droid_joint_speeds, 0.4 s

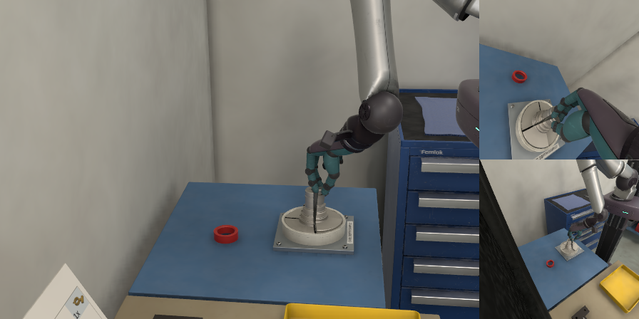R joints 33 61 34 133 52 -72 -19, 399 -97 119, 5 -12 -99, 59 -80 13, 3, tips 15 36 124, 24 54 125, 7 55 125, -10 43 56, -22 41 51. Torso joints 888. Base. Camera 576 1156 690, -1 -93 -37, -100 2 -3

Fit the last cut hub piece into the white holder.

[-0.01, 0.02, 0.00, -0.02, 0.04, -0.01, 0.01, 1.00, 0.000, 0.000, 0.000, 0.000, 0.000, 0.000, 0.000, 0.000, 0.000, 0.000, 0.000, 0.000, 0.000, 0.000, 0.000, 0.000, 0.000, 0.000, 0.000]
